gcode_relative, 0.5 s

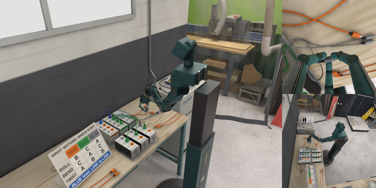R 546 -198 106, 0 0 -100, -82 -57 0, 16, tips 0 -16 151, 12 7 150, -17 10 152. Base. Camera -559 1183 1252, 56 -67 -48, -78 -63 -2

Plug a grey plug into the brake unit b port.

G91 G1 X-28.3 Y-40.8 Z-27.1 A-0.3 B-0.3 C-0.8 S1.9
M100 (thumb) 0.0 -1.2 1.3
M100 (index) 2.9 1.4 0.8
M100 (middle) -2.4 1.5 0.9
